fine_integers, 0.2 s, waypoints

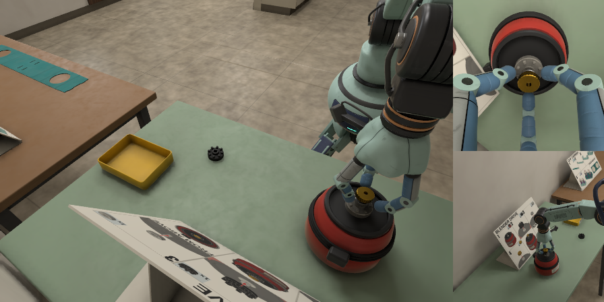R 472 303 158, 0 0 -100, -89 45 0, 37, tips 0 -27 147, 23 13 146, -23 13 147. Camera 804 402 537, -37 -60 -71, -83 56 -4
47209,30253,15828,16524,-26717,-15,3712,0,-2666,14674,2287,1303,14638,-2306,1346,14678

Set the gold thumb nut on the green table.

47210,30257,15855,9998,-29783,-14,3726,0,-2691,14674,2294,1315,14633,-2359,1358,14688
